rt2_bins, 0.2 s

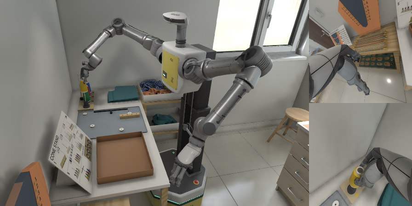R 626 -485 251, 33 7 -94, 22 -98 0, 24, tips 14 21 134, 16 74 135, 7 48 68, -11 46 61. L 378 618 213, 0 0 -100, -92 -40 0, 104, tips 9 10 133, 25 -112 135, 6 -113 135, -11 -113 131. Base. Camera 784 1188 948, -37 -79 -49, -91 42 2

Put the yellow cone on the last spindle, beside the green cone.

0 128 127 116 128 128 128 234 128 129 128 128 128 128 128 128 128 128 128 128 128 128 128 128 128 128 0 128 128 128 128 128 128 128 128 128 128 128 128 128 128 128
